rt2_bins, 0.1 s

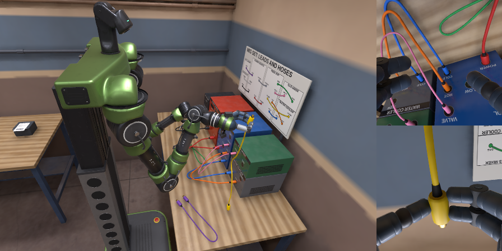R 578 -174 610, 100 0 -7, 0 100 0, 15, tips 0 -16 128, 12 15 130, -12 16 130. L 461 225 259, 24 -14 -96, 50 87 0, 60, tips 0 39 137, 12 -38 138, -12 -38 138. Base. Camera 145 -805 1061, 20 80 -56, 98 -21 4

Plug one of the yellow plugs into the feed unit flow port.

0 128 128 128 128 128 128 255 128 128 128 128 128 128 128 128 128 128 128 128 128 128 128 134 128 128 128 128 128 128 128 128 128 128 128 128
